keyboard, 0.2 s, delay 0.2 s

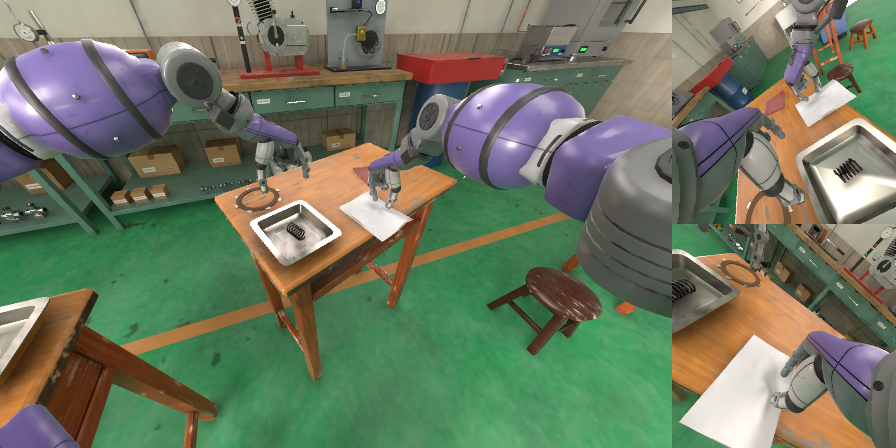R 113 320 451, 5 100 -5, -62 7 78, 15, tips 15 25 124, 15 68 126, 6 43 74, -10 40 66. L -108 246 420, 1 100 1, -77 1 -64, 55, tips 15 0 124, 21 -96 125, 6 -44 74, -10 -41 66. Head 25 42. Camera 1098, 0 66 75, 100 0 0

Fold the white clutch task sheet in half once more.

R> a1 L> x1
